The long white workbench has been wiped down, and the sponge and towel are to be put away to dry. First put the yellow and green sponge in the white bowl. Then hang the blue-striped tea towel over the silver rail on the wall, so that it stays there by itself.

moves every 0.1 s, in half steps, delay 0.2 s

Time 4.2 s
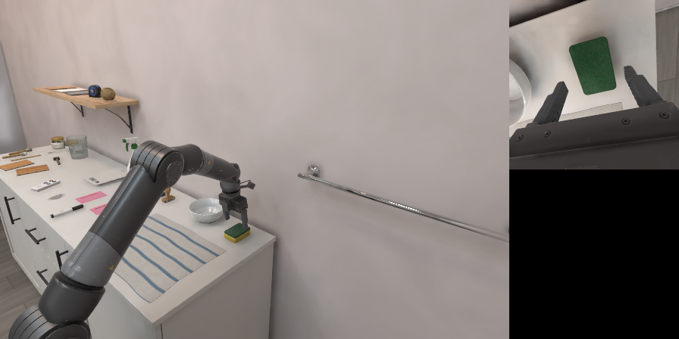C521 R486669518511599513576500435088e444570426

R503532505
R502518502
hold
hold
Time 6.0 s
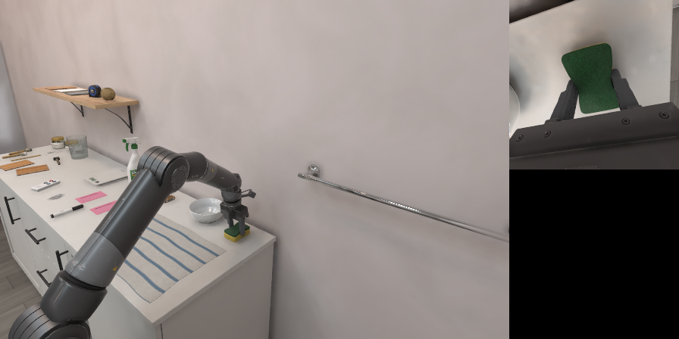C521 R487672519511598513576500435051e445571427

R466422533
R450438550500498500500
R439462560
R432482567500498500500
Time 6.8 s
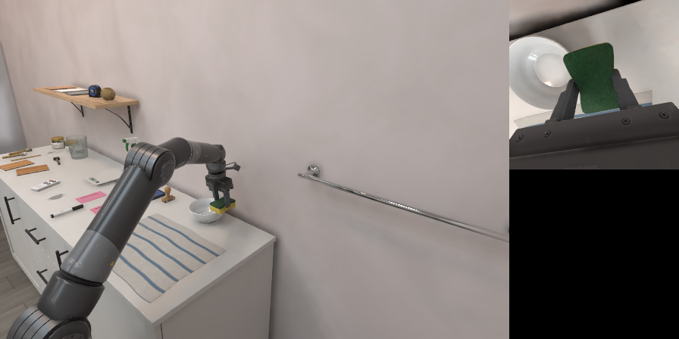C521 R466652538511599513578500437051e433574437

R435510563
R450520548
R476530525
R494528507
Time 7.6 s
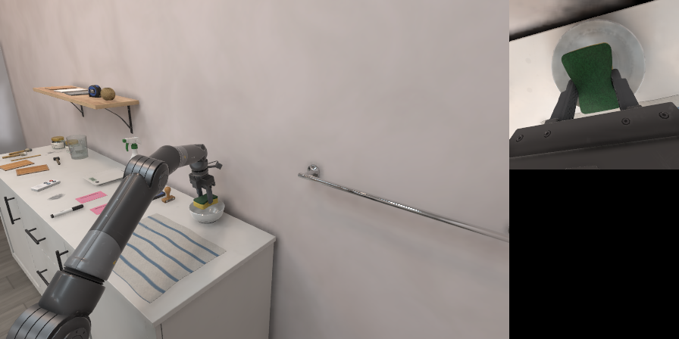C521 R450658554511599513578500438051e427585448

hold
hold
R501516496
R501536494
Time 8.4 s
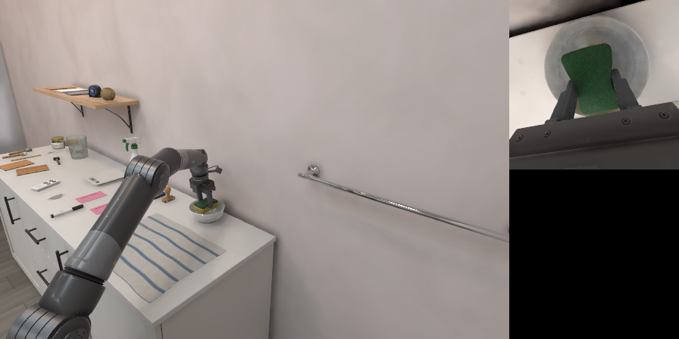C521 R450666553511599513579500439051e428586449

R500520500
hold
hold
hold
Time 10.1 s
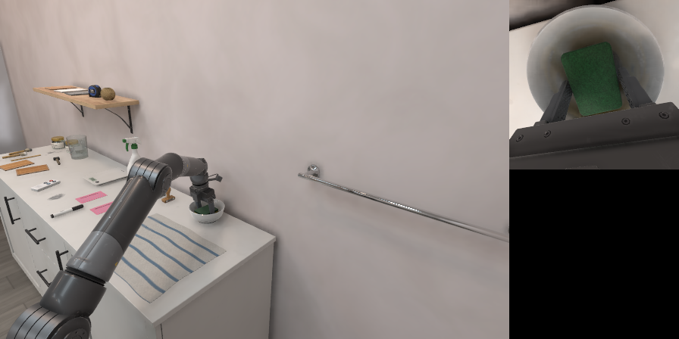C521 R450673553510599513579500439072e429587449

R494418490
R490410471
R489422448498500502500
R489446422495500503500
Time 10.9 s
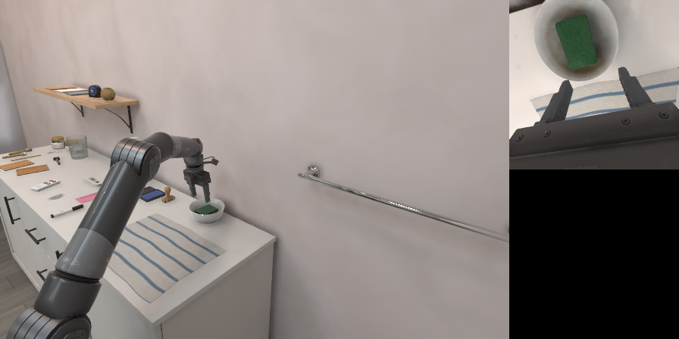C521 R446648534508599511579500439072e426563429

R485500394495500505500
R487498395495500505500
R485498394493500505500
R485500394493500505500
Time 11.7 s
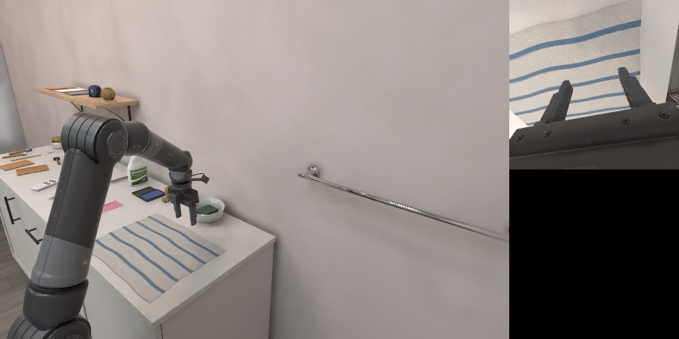C521 R440648485502600503579500439072e417544397

R492556443495500503500
R496558470
R500546492
R500526500
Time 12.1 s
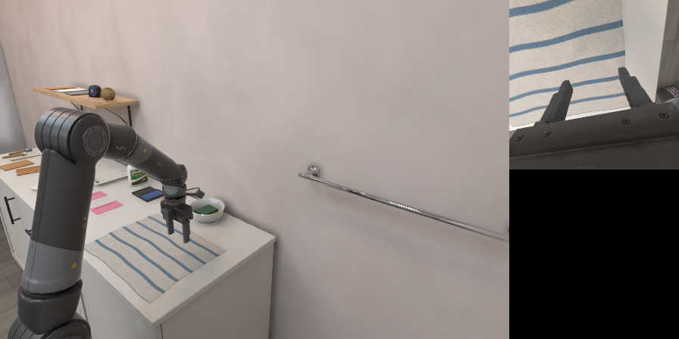C521 R438657472500600500579500438072e415542393

hold
hold
hold
hold
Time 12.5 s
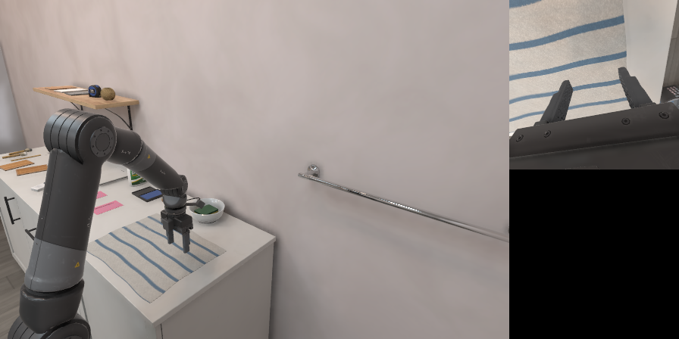C521 R439662472500600500579500438072e416543394

R500516498
R501536496
R499556496
R499562494e526516529
R499554496
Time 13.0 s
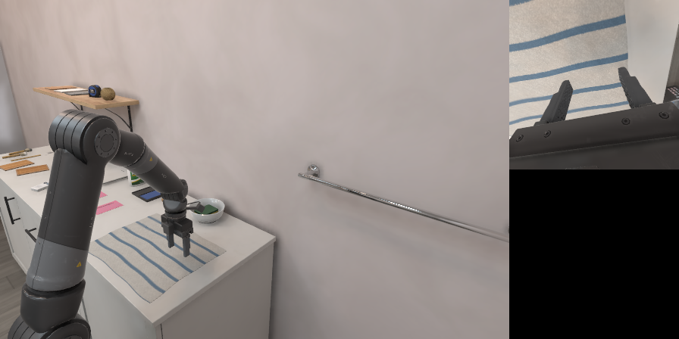C521 R439669471500600500579500438072e419544398

R501538496
R500528500
R500522500
R500512500
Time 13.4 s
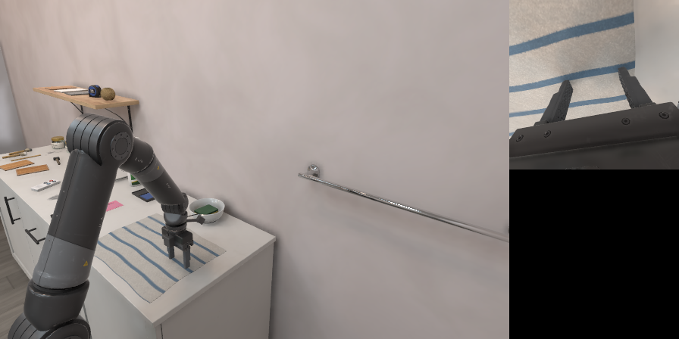C521 R439678471500600500579500438072e423547403

hold
hold
R500504498
R500506498
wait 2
R500508498500500500490
R500508498500500500490
R500506498498500500490
hold
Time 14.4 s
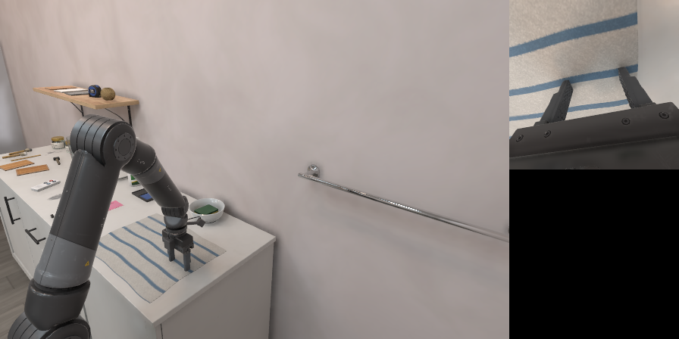C521 R439679471500600500579500438072e423547403

hold
R500508498500500500490
R500508498500500500490
R500506498498500500490
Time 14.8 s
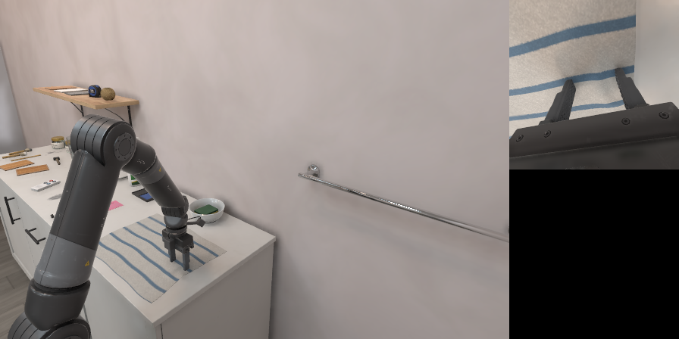C521 R439679471500600500579501438054e423547403

R498506500498500500490
R498508500500500500490
R500508498500500500490
R501506496500500500490
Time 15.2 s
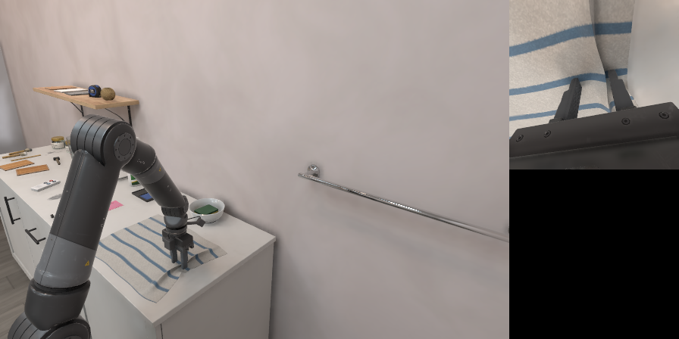C521 R438679471500600501579500438033e423548404

R500506498498500500490
R500508500498500500490
R500508500500500500490
R500506498500500500492
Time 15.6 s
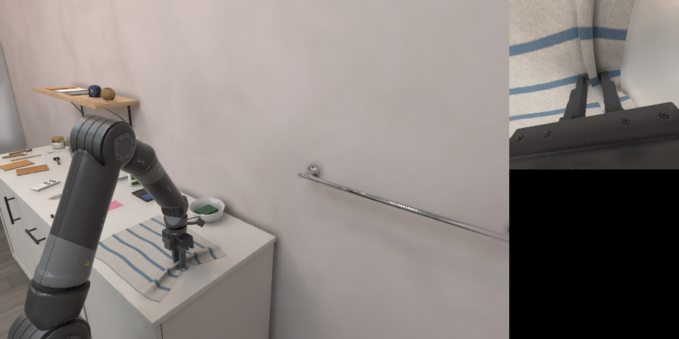C521 R439679471500600500579500439016e423548404

R498506498500500500493
R498508498500500500495
hold
hold
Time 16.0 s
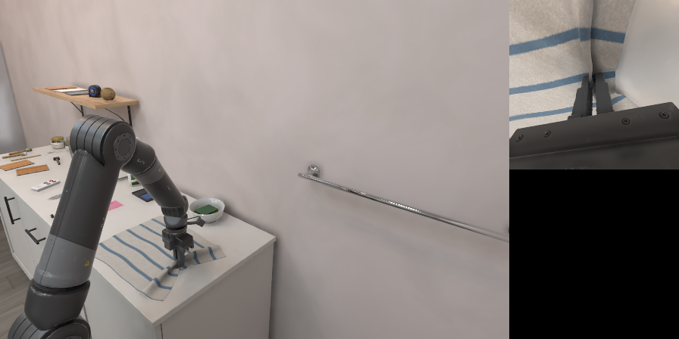C521 R439679471500600501579500439002e423547403

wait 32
R500486500
R502462502
R505432505
R507408506500502500500
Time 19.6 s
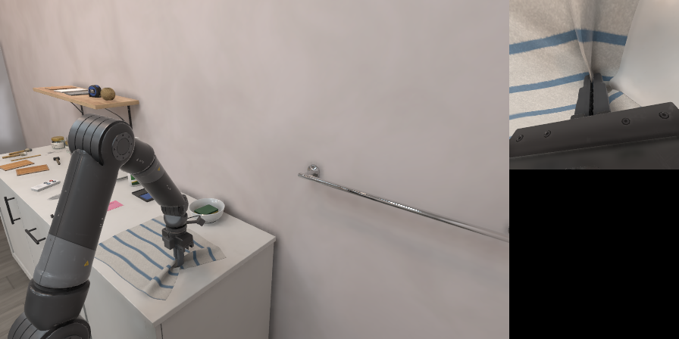C521 R439676471500600500579500439002e422546401

R513396507502506500500
R521394509502508498500
R528394511505514497500
R534396514507518497500
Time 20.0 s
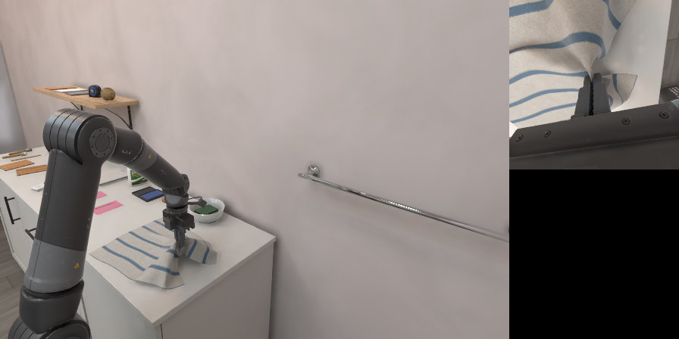C521 R442652473501600502576500435002e415542391

R542398514511522496500
R548402513512526494500
R552402514512528494500
R556406517513530495500
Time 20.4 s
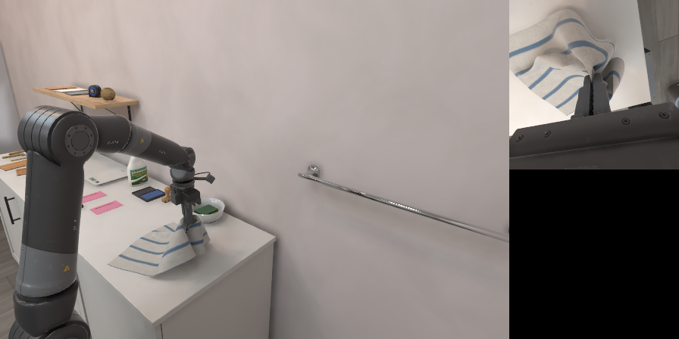C521 R450633475504600509565504424002e411539384

R556404515515530495500
R557406513515530495500
R557404511518528494500
R557404511520528494500
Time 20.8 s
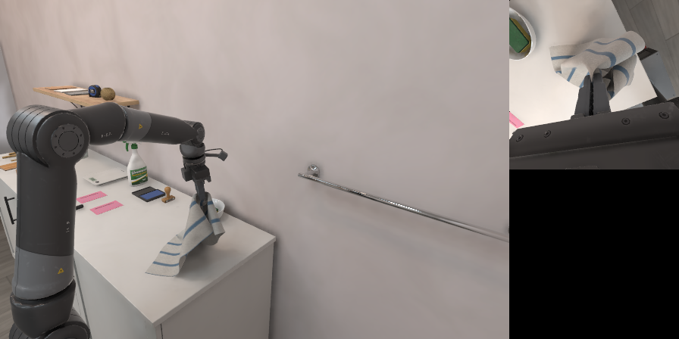C521 R462612479510598517547511413002e410539381

R558404507522528495500
R560406505524528495500
R559408503526526496500
R559410501528524496500
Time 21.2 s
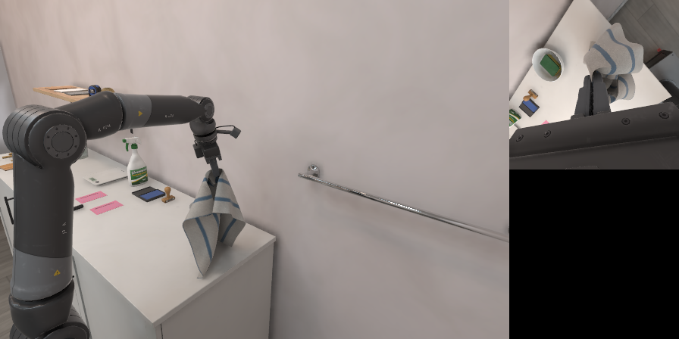C521 R476589481520593531527526407002e409538379

R555412500530524494500
R556414496530522494500
R554416496530520494500
R555418494530520494500
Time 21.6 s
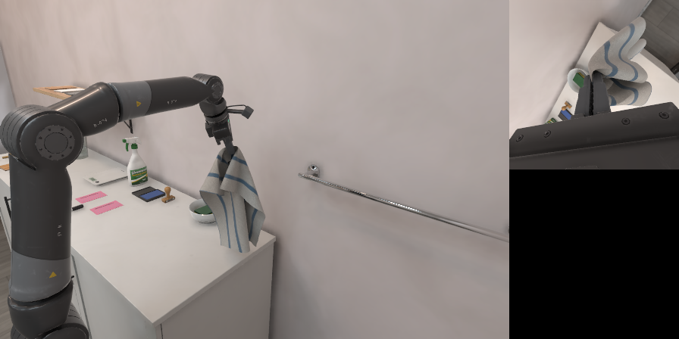C521 R487572481528585545514543411002e409538377

R553418491532520495500
R553420493532520495500
R553420491532520495500
R553422491532518495500
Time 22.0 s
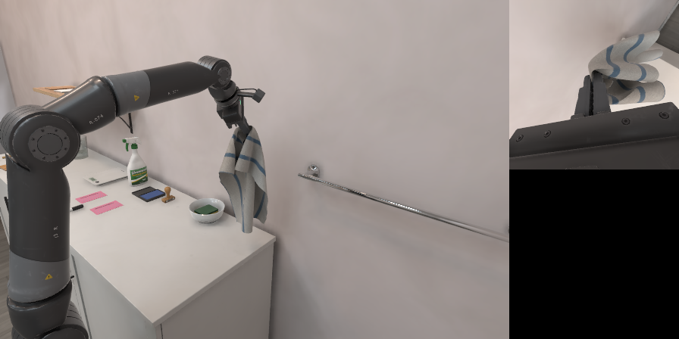C521 R500552479539570559501564423002e409538375

R551420491532518495500
R554422490532518495500
R552420487532518495500
R552420489532520495500
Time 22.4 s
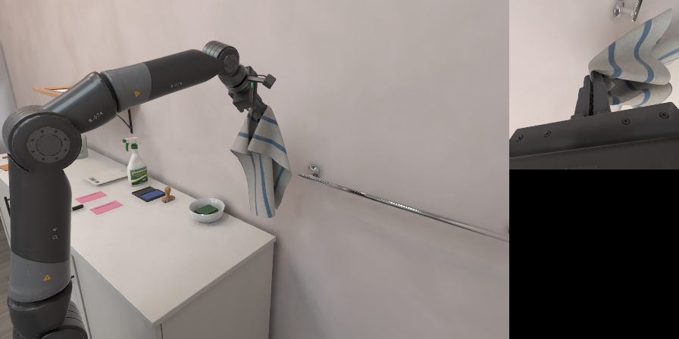C521 R511537477549556567495578438002e411538375

R552420489532520495500
R554420488532518495500
R554418486532518493500
R552420487532520493500
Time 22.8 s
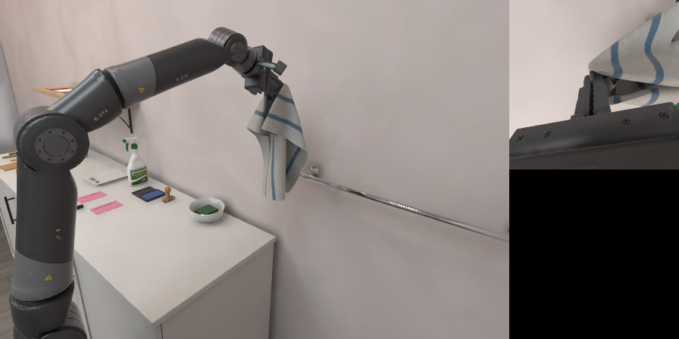C521 R522520475560538570490591459002e415539377

R550422487532518495500
R546426488530516494500
R539442490524514495500
R526458494515510497500
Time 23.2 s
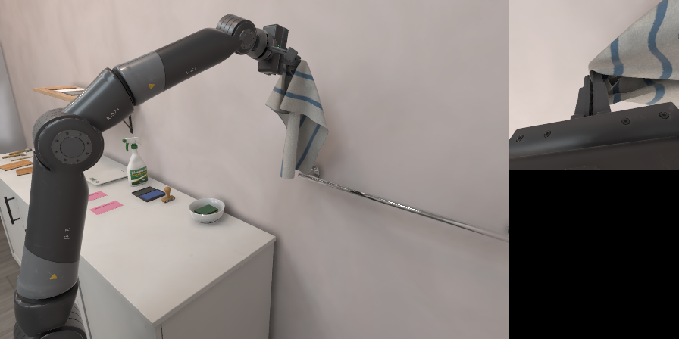C521 R533503472570520569489598483002e420540381

R513478495509506498500
hold
hold
hold
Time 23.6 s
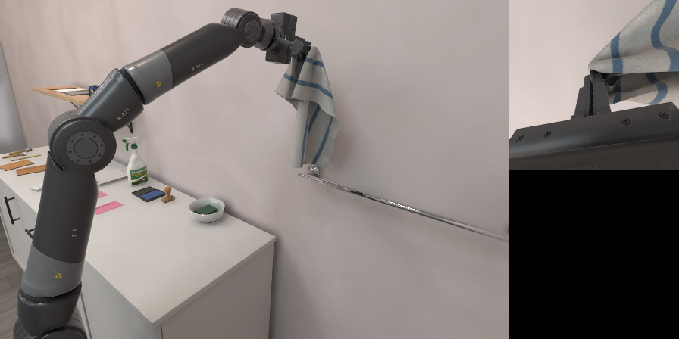C521 R536498471574514566490599491002e423541383

R500500500
hold
hold
hold
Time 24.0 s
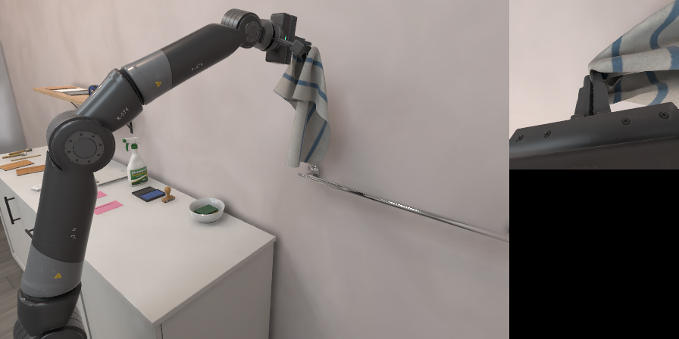C521 R536498471574514566490599491002e422541382

hold
hold
R522502503502500498500
R546504506505502495500
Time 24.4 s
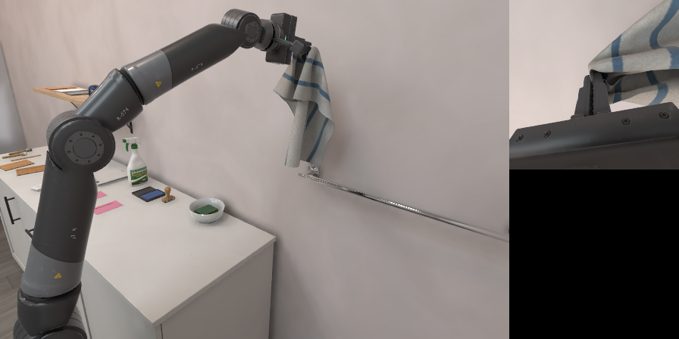C521 R537498471574513566490599491002e422541382

R576508509508504490500
R593506513511504486500
R610514512511504486500
R610516512511506486500
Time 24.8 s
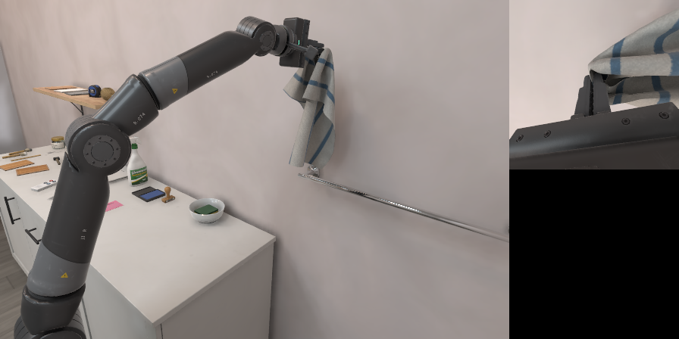C521 R551499473576506565496600496003e433545388

R605530505508506490500
R596548501506504493500
R580568489500502500500
R563588483494500507500
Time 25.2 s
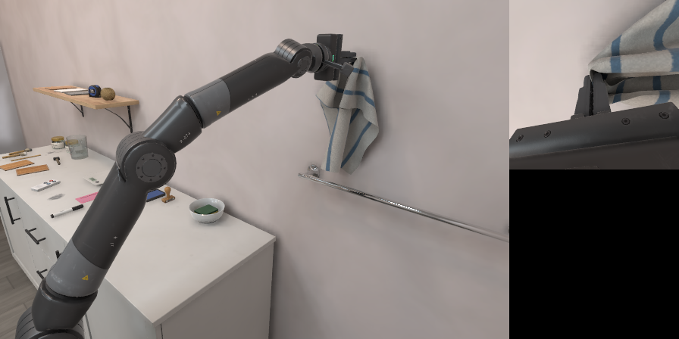C521 R574506474578496562503600502002e451556394

R547600476491500512500
R537610473488498516500
R529610472486498517500e511498468
R531610470486498517500
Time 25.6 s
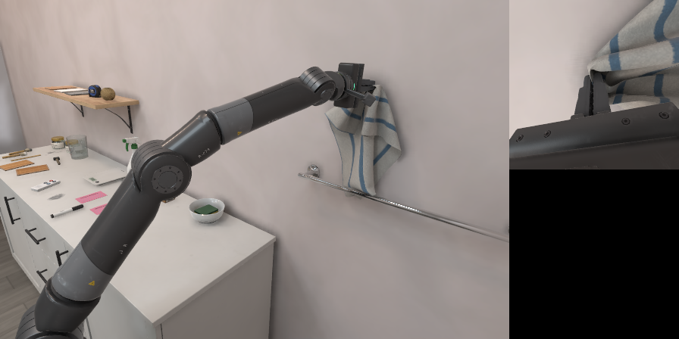C521 R586530469578508562494600495002e456557389

R529608470486498517500
R531610472486498517500
R529610472486498517500
R528608467486500517500
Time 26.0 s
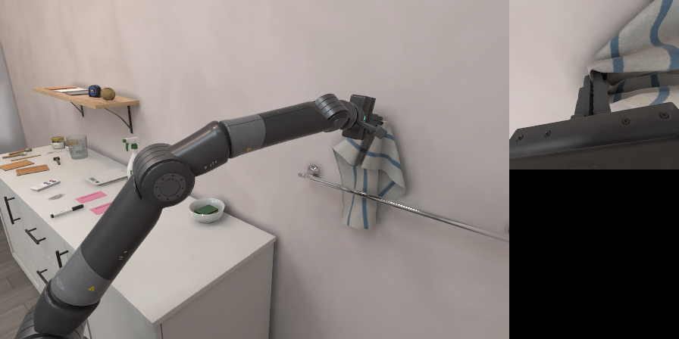C521 R593554463575524562481597484002e459559384

R515584460488500516500
R502558453488498516500
R481514449492498510500
R467484447494500507500
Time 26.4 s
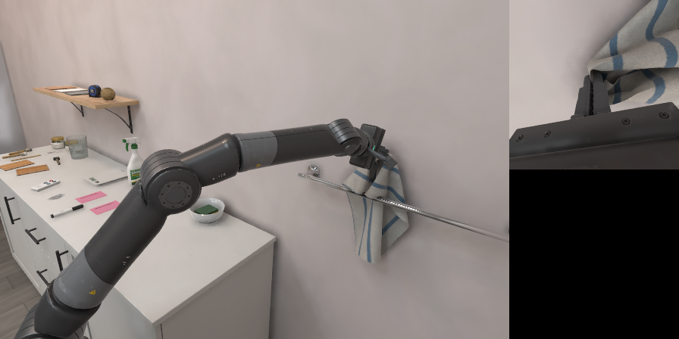C521 R596569456571537560472593476002e462560381

R457468445495500505500
R456474441494500507500
R449486437494500509500
R444502432492498510500
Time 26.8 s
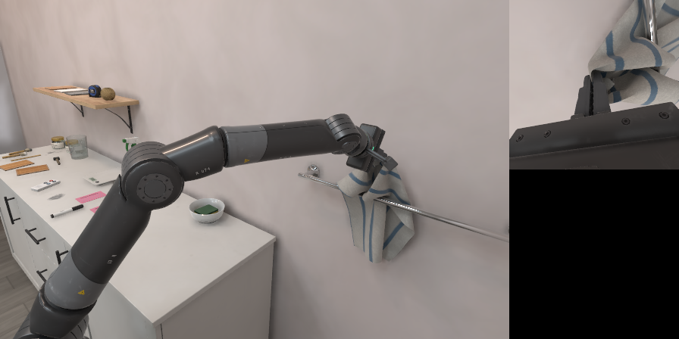C521 R587565444569542558468591473002e453553375

R442522431489496512500
R444542432489496514500
R449562437489494514500
R455576447489494514500
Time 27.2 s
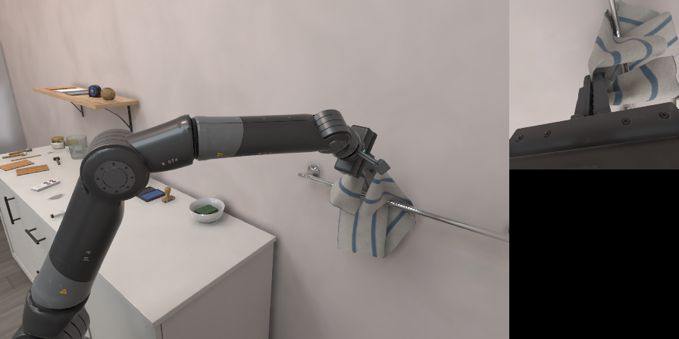C521 R575570429564552556461585466002e441546368

R464588459489494514500
R472596469489494514500
R484600480489494512500
R494602492489492512500
